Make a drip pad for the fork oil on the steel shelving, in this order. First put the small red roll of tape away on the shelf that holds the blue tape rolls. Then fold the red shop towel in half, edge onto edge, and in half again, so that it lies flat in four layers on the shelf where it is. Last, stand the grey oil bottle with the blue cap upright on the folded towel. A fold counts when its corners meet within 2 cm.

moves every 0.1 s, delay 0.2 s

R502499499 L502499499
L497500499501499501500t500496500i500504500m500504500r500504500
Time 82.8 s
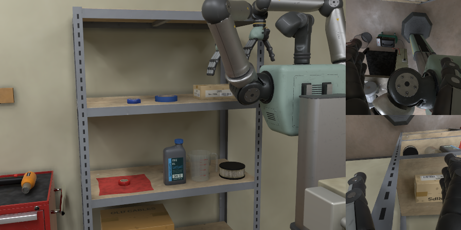C509 R601498679501600501404501473126t500425645i523574647m500574647r477574647e672443649 L557511637501600501596499527126t500576645i523426647m500426647r477426647e537457563

R502500498 L489501498503498502500t500493500i500508500m500508500r500508500
R502500497 L478503498507497504500t500490500i500510500m500510500r500510500e501510482
R502499497 L468504498510495506500t500489500i500510500m500510500r500510500e504515473
R503499496 L461505497512493507500t500491500i500510500m500510500r500510500e501519472
R503499495 L458506497513493507500t500493500i500504500m500504500r500504500e495523474
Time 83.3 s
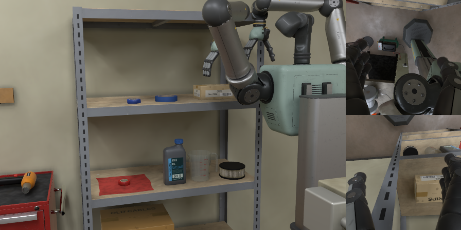C509 R601498679501600501404501473126t500425645i523574647m500574647r477574647e672443649 L547513637495599510595501532111t500566645i523437647m500437647r477437647e537461556

R503500495 L457506498513493508500t500495500i500504500m500504500r500504500e498524474
R503500495 L457506499513493508500t500501500i500502500m500502500r500502500e497525476
R504500495 L457505499514492509500t500491502i500508501m500508501r500508501
R504499495 L458505499513492509500t500501499i500501500m500501500r500501500e488530481
R503499495 L458506499513493508500t500498499e498527480
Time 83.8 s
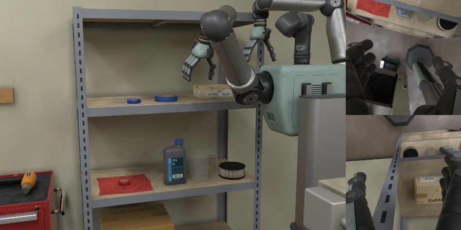C509 R602498676501600501404501473126t500425645i523574647m500574647r477574647e673443650 L521516637480592532589503546097t500559646i523445647m500445647r477445647e533476543

R503499494 L458506499513493508500t500493500i500503500m500503500r500503500e499528481
R504500493 L459505499513492509500t500500499i500499499m500499499r500499499e492532484
R504500494 L458505499514492509500e489535487
R503499495 L457505500513493509500t500503499
R503499496 L456506500513492509500i500499500m500499500r500499500
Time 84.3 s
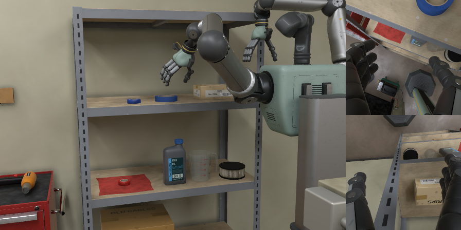C509 R603498674501600501404501473126t500425645i523574647m500574647r477574647e675443650 L499519637464580548582503557091t500555646i523446647m500446647r477446647e531489535

R502500497 L458506500513492508500
R503500497 L459505500513493508500
R503500497 L466504500511494507500
L477502499508495505500e497522497
R503499499 L487500499e494516500
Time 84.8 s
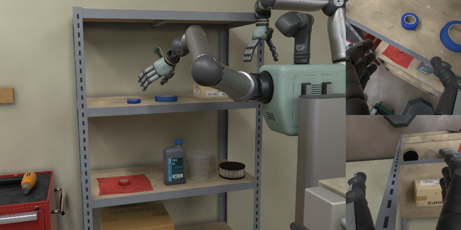C509 R603498672501600501404501473126t500425645i523574647m500574647r477574647e676442650 L474523637447561559573498568095t500557645i523445646m500445646r477445646e525508530

hold
hold
hold
hold
hold
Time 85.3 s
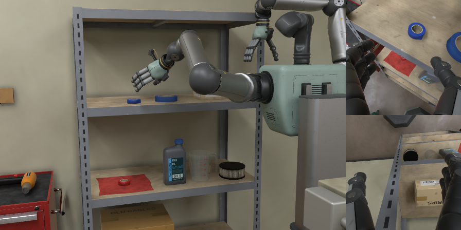C509 R604498672501600501404501473126t500425645i523574647m500574647r477574647e676442650 L469524637443556560571497570095t500557645i523445646m500445646r477445646e524514530

R503499498 L502498499
L503498499
L503498499
hold
hold
R502500499
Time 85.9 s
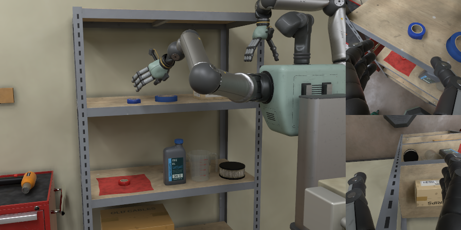C509 R604498672501600501404501473126t500425645i523574647m500574647r477574647e676442650 L469523637443557560571497570095t500557645i523445646m500445646r477445646e524514530

R502502499 L501501499
R502504499e499504500 L502503499e500507499
R502507500e499508497 L502507500e500511500
R502511499e498512497 L502510500e500513500
R502514499e498515499 L501513499e501515499
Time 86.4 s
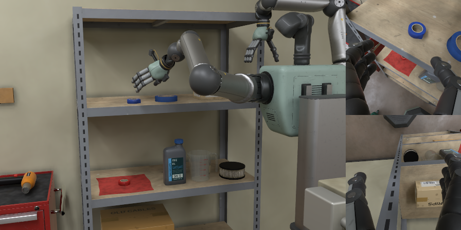C509 R604500672501600501404501473126t500425645i523574647m500574647r477574647e677444650 L469525637443556560571497570095t500557645i523445646m500445646r477445646e524516530

R501516499e498517498 L502516499e501518499
R501519499e499519500 L502519500e501521499
R502523499e500521505 L502522500e501523499
R502525500e502522510 L502524499e501524498
R502524500e501522507 L502523499e501524499
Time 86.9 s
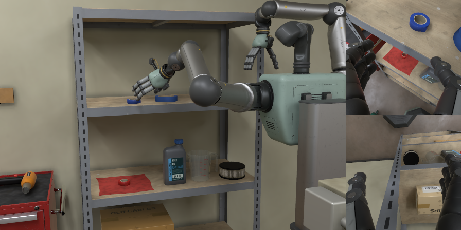C509 R604509671501600501404501473126t500425645i523574647m500574647r477574647e677452650 L469534637443556560571497570095t500557645i523445646m500445646r477445646e524524530

R502519499e499520500 L502518500e500521500
R502518499e498520498 L501517500e500520500
R502519499e498520498 L501517499e500520500
R502520499e499520498 L502518499e501521500
R502520499e499520499 L502520500e501521499
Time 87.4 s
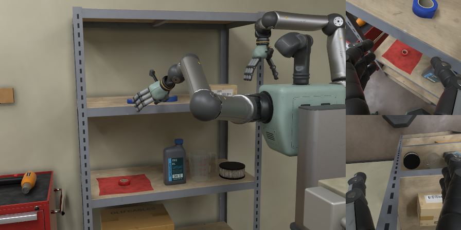C509 R604522672501600501404501473126t500425645i523574647m500574647r477574647e677465653 L469547637443556560571497570095t500557645i523445646m500445646r477445646e524538529

R502520500e499520501 L502520500e501521499
R502519500e498520500 L502519500e500521499
R502520499e499520500 L502519499e500522499
R501520499e499520499 L501519499e500521499
R501519499e498520498 L501518499e501520500
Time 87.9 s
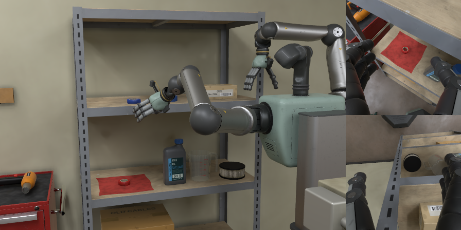C509 R604533672501600501404501473126t500425645i523574647m500574647r477574647e677474653 L469558637443556560571497570095t500557645i523445646m500445646r477445646e524546529

R502518499e498520497 L501517500e500520500
R502520499e499521500 L502519500e500522500
R502521499e499521500 L502520500e500523499
R502520500e498521499 L502519499e501522499
R502520500e499520500 L502519499e501521499
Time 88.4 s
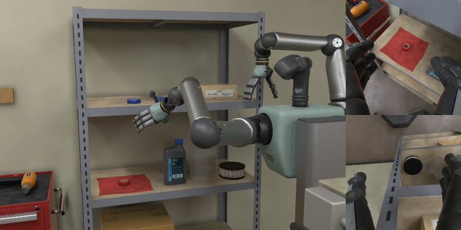C509 R604545671501600501404501473126t500425645i523574647m500574647r477574647e678488653 L469570637443556560571497570095t500557645i523445646m500445646r477445646e524560529

R501520499e499520500 L501520499e501521499
R501519499e499519499 L501518500e500521500
R502518499e499520499 L502518500e500521500
R502518499e498520498 L502518500e501520500
R502520500e499520500 L501519499e501521499
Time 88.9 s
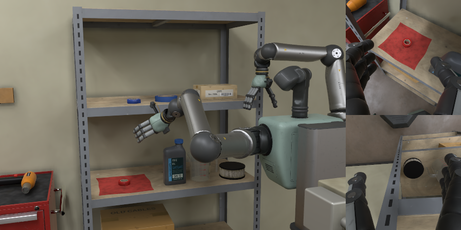C509 R604556671501600501404501473126t500425645i523574647m500574647r477574647e678499653 L469581637443556560571497570095t500557645i523445646m500445646r477445646e524571529

R502521500e499521500 L501519499e501522499
R501521499e499521500 L502520500e500522499
R501519499e498520498 L502519500e500521500
R502519499e499520499 L501519500e500521500
R502520499e499521500 L501519499e501522499
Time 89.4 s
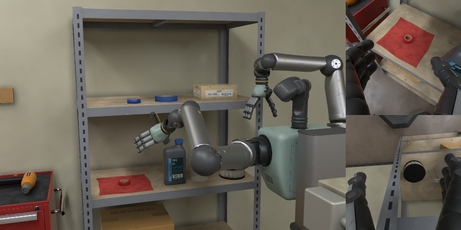C509 R604567672501600501404501473126t500425645i523574647m500574647r477574647e677510653 L469592637443556560571497570095t500557645i523445646m500445646r477445646e524582529

R501520500e499520500 L502519499e501522499
R501520500e499520500 L502519500e501521499
R502519499e499520499 L501518500e500520500
R502519499e499520499 L501518499e500521500
R501519499e499520499 L502519499e500522499
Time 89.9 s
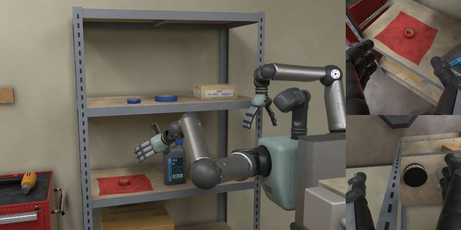C509 R604579672501600501404501473126t500425645i523574647m500574647r477574647e677521653 L469603637443556560571497570095t500557645i523445646m500445646r477445646e524594529

R501519500e499520499 L502519500e501521499
R502519500e499520499 L501518500e501520500
R502520499e499520499 L501519500e501521500
R501519499e499520499 L501519500e500521500
R501518499e498519498 L501517499e500520500
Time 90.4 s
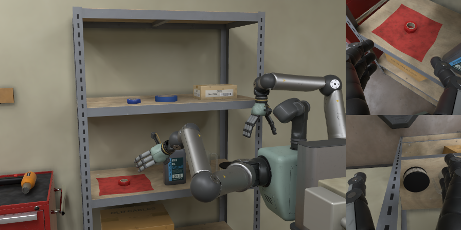C509 R604589672501600501404501473126t500425645i523574647m500574647r477574647e677530653 L469613637443556560571497570095t500557645i523445646m500445646r477445646e524602529

R502515499e497518494 L501514499e500519500
R502513499e496517490 L502512500e500517500
R501509500e497512493 L502509500e500512500
R501506500e498507498 L501506499
hold
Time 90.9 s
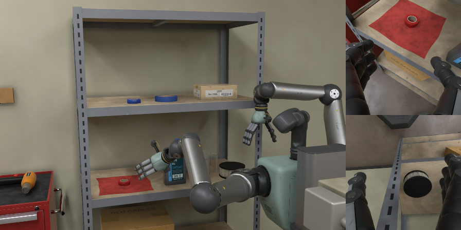C509 R604598671501600501404501473126t500425645i523574647m500574647r477574647e676542650 L469623637443556560571497570095t500557645i523445646m500445646r477445646e524613530

hold
hold
hold
L498503508500498500500
L494507518499497499500
L490511530497495498500
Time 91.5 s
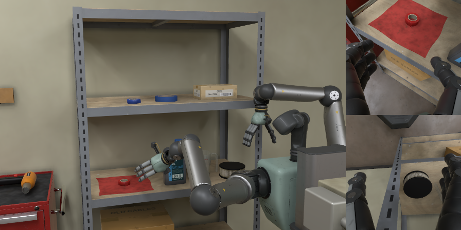C509 R604598671501600501404501473126t500425645i523574647m500574647r477574647e676542650 L469623637443556560571497571095t500557645i523445646m500445646r477445646e522613531

L486514538497493497500
L484517545496492497500
L483517544496492497500
L487514536497493497500
L491510527498495498500
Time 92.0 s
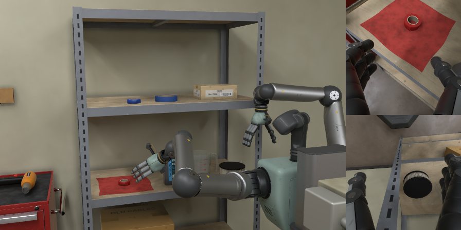C509 R604598672501600501404501473126t500425645i523574647m500574647r477574647e677542650 L461631657440563549562498578095t500557645i523445646m500445646r477445646e502603555

L493508522498496499500e482503534
L492508521498496499500e488495531
L488511521498496497500e495484526
L485514521497497495500e502473522
L484514520496498495500e505469523
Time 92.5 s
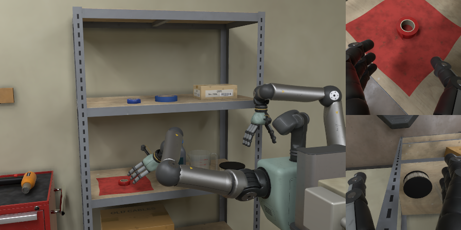C509 R604598671501600501404501473126t500425645i523574647m500574647r477574647e677542650 L455638671439568540554499584095t500557645i523445646m500445646r477445646e493600574

L485512516496499495500e506473521
L487509510497500495500e505481516
L493504504e503490508
hold
L501499499
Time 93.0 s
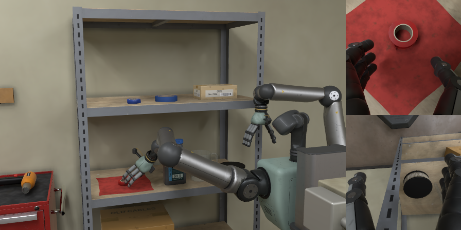C509 R604598672501600501404501473126t500425645i523574647m500574647r477574647e677542650 L446645680444576533552500586095t500557645i523445646m500445646r477445646e496587584

hold
hold
hold
L499499500499500498500
L496500502497500495500
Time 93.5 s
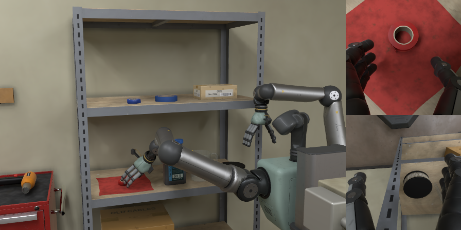C509 R604598672501600501404501473126t500425645i523574647m500574647r477574647e677542650 L446645680445576534552500585095t500557645i523445646m500445646r477445646e496587584

L493501504495500492500
L491501505494500490500
L489501506493500489500
L488501507493500488500
L489501507493500488500
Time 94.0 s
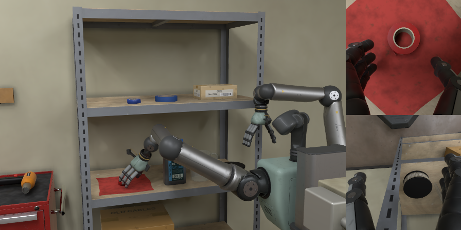C509 R604598672501600501404501473126t500425645i523574647m500574647r477574647e677542650 L442646682455585527552500585095t500557645i523445646m500445646r477445646e497582595

L490501506493500489500
L490502506493499489500
L491503505494499490500
L493503503494500491500
L496503501495500492500
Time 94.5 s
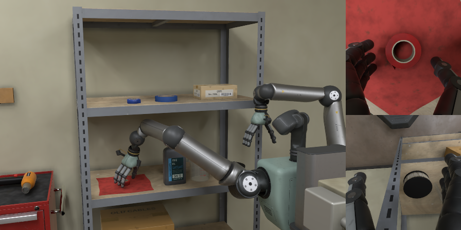C509 R604598672501600501404501473126t500425645i523574647m500574647r477574647e677542650 L436648686476596514551500586095t500557645i523445646m500445646r477445646e501579619

L498503500496500493500
L499503500497500495500
L500502500499500497500
L500501499500500499500
L500501498
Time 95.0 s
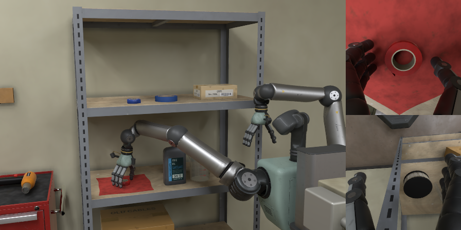C509 R604598672501600501404501473126t500425645i523574647m500574647r477574647e677542650 L434650688488599507552501586095t500557645i523445646m500445646r477444646e505583635

hold
Lt500497500i500502500m500502500r500503501
Lt500494500i500506500m500506500r500506500
Lt500491500i500509500m500509500r500510500
Lt500490500i500511500m500511500r500513500
Lt500492500i500511500m500511500r500514501
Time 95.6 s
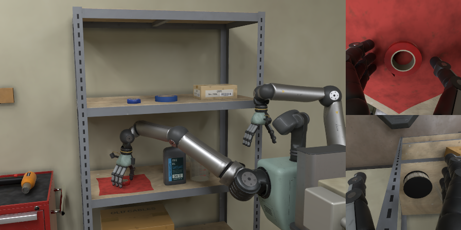C509 R604598672501600501404501473126t500425645i523574647m500574647r477574647e677542650 L434650688489599506552501586088t500554645i523448646m500448646r477445646e505583637

Lt500494500i500511500m500511500r500514501
Lt500495500i500505500m500505500r500513501
Lt500494500i500505500m500505500r500512500
Lt500493500i500504500m500504500r500505500
Lt500496500r500505500
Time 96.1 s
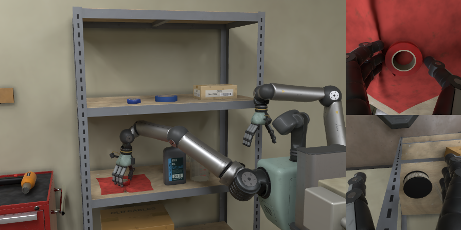C509 R604598672501600501404501473126t500425645i523574647m500574647r477574647e677542650 L434650687489599506552501585065t500544645i523462646m500462646r477457646e505583637

Lt500495500r500505500
Lt500501500m500500501
Lt500501500m500500501
Lm500501500
Lm500501499
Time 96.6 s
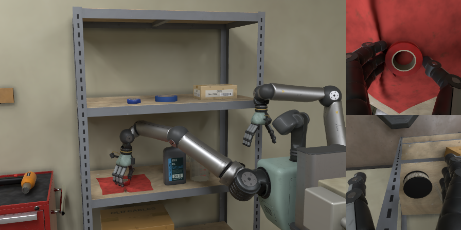C509 R604598672501600501404501473126t500425645i523574647m500574647r477574647e677542650 L434650688489599506552501585060t500541645i523465647m500463647r477459646e505583637

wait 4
Lt500490499i500505500m500505500
Lt500479496i500510498m500510498r500511499
Lt500471492i500515497m500516497r500516498
Lt500475494r500515499
Lt500481496i500511498m500516498r500508500
Lt500487498i500508499m500513499r500502501
